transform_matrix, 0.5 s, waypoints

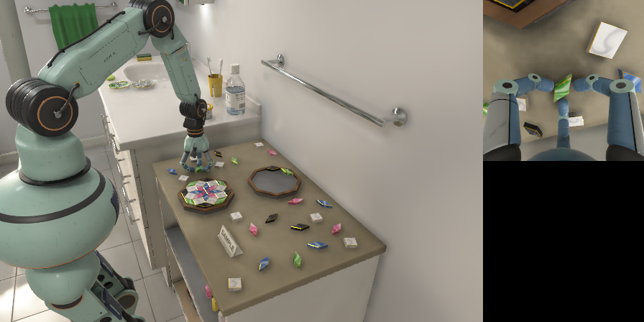R 426 217 5, 0 -1 -100, -57 82 -1, 33, tips 0 -25 133, 21 12 133, -21 12 132. Base. Camera 73 -918 732, 37 78 -51, 90 -43 -1
matrix: -0.821 -0.571 0.001 0.426 -0.571 0.821 -0.008 0.217 0.004 -0.007 -1.000 0.005; gripper: 0.033; thumb: 0.000 -0.025 0.133; index: 0.021 0.012 0.133; middle: -0.021 0.012 0.132
base: 0.000 0.000 0.000

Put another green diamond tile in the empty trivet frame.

matrix: -0.821 -0.571 0.006 0.426 -0.571 0.821 -0.007 0.217 -0.001 -0.009 -1.000 0.003; gripper: 0.023; thumb: 0.000 -0.018 0.133; index: 0.017 0.010 0.133; middle: -0.017 0.010 0.132
base: 0.000 -0.001 0.000
